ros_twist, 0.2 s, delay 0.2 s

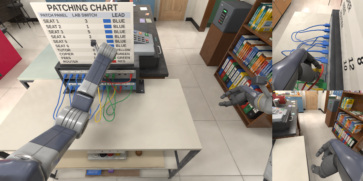R 458 -368 1061, 28 45 -85, 85 -53 0, 15, tips 15 26 124, 15 68 126, 6 43 74, -10 40 66, -21 39 60. L 680 207 994, 56 -7 -83, 43 -83 36, 0, tips 6 -37 125, 17 -57 127, 7 -46 63, -10 -44 56, -22 -42 51. Base. Head 0 47. Camera 114 -1 1493, 68 0 -73, 0 -100 0

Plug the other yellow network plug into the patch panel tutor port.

right_twist: {linear: {x: 0.000, y: 0.000, z: 0.000}, angular: {x: 0.00, y: 0.00, z: 0.00}}
right_gripper: {position: 0.015}
right_thumb: {thumb_x: 0.000, thumb_y: 0.000, thumb_z: 0.000}
right_index: {index_x: 0.000, index_y: 0.000, index_z: 0.000}
right_middle: {middle_x: 0.000, middle_y: 0.000, middle_z: 0.000}
right_ring: {ring_x: 0.000, ring_y: 0.000, ring_z: 0.000}
right_little: {little_x: 0.000, little_y: 0.000, little_z: 0.000}
left_twist: {linear: {x: -0.080, y: -0.030, z: 0.015}, angular: {x: -0.10, y: 0.25, z: 0.07}}
left_gripper: {position: 0.000}
left_thumb: {thumb_x: 0.002, thumb_y: -0.011, thumb_z: -0.001}
left_index: {index_x: 0.001, index_y: 0.012, index_z: -0.002}
left_middle: {middle_x: 0.000, middle_y: 0.000, middle_z: 0.000}
left_ring: {ring_x: 0.000, ring_y: 0.000, ring_z: 0.000}
left_little: {little_x: 0.000, little_y: 0.000, little_z: 0.000}
cmd_vel: {linear: {x: 0.000, y: 0.000}, angular: {z: 0.00}}
head: {pan: 0.00, tilt: 0.00}
